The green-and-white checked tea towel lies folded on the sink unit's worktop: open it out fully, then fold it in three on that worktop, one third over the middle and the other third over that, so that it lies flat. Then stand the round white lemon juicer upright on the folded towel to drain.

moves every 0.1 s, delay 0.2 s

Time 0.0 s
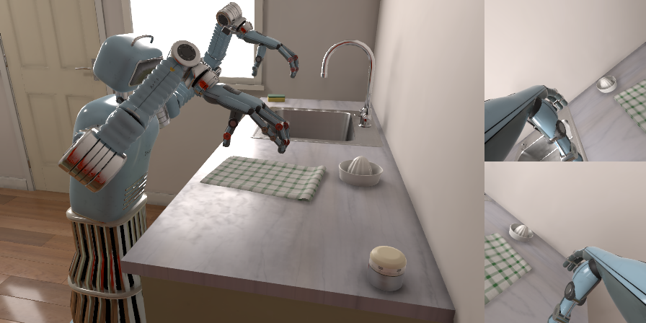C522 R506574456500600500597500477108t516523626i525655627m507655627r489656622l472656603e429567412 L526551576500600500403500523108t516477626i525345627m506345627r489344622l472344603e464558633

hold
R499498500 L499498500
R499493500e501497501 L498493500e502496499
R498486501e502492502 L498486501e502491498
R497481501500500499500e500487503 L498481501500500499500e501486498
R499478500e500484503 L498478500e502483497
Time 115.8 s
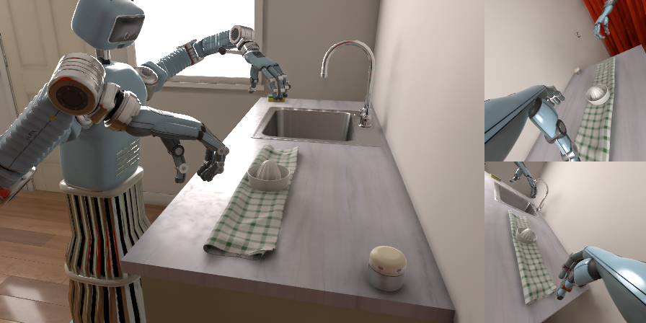C522 R476571406503600502589496545026t516568626i525610628m507611628r489611622l473613606e388571406 L517565565502600496450504587108t516490619i525329618m507330618r488329613l472333591e443539645

L500497516
hold
L500501501501500500500
hold
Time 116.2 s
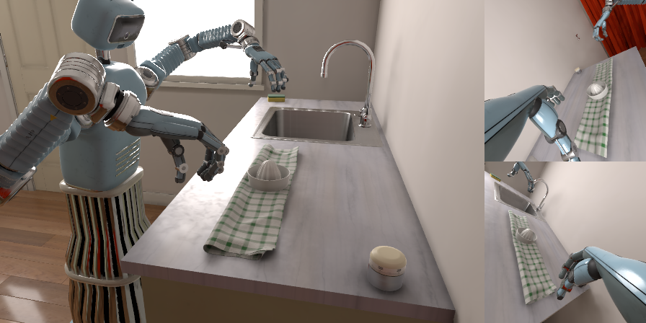C522 R476571406503600502589497545026t516568626i525610628m507611628r489611622l473613606e388571406 L517563573501600496451504587108t516490619i525329618m507330618r488329613l472333591e439536646

hold
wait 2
L500501500
L500501501
hold
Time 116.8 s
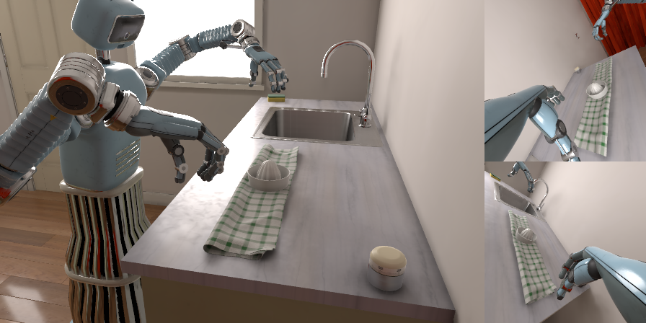C522 R476571406503600502589497545026t516568626i525610628m507611628r489611622l473613606e388571406 L517564573502600497451503587108t516490619i525329618m507330618r488329613l472333591e439537646

hold
hold
hold
hold
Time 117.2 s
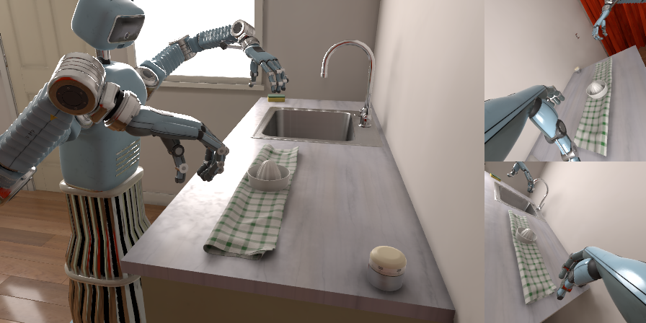C522 R476571406503600502589497545026t516568626i525610628m507611628r489611622l473613606e388571406 L517564573502600497451503587108t516490619i525329618m507330618r488329613l472333591e439536646

hold
hold
hold
hold
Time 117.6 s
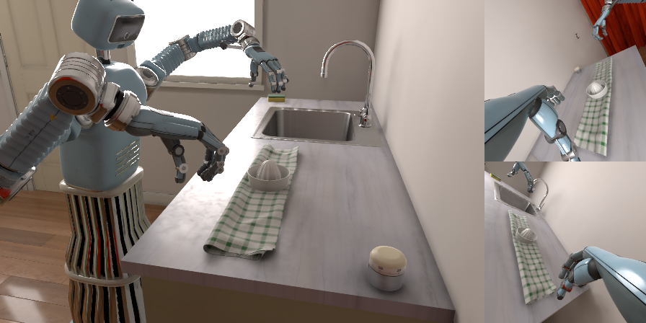C522 R476571406503600502589497545026t516568626i525610628m507611628r489611622l473613606e388571406 L517564573502600497451503587108t516490619i525329618m507330618r488329613l472333591e439536646

hold
hold
hold
hold
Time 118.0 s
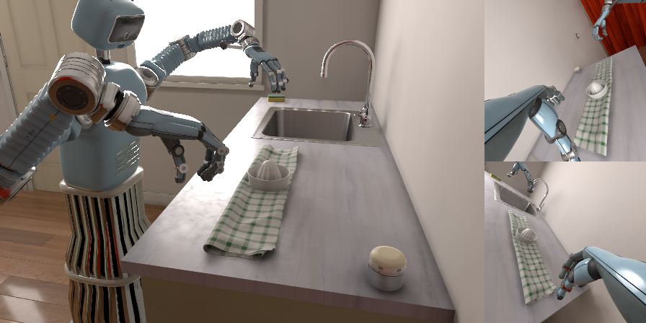C522 R476571406503600502589497545026t516568626i525610628m507611628r489611622l473613606e388571406 L517564573502600497451503587108t516490619i525329618m507330618r488329613l472333591e439536646

done
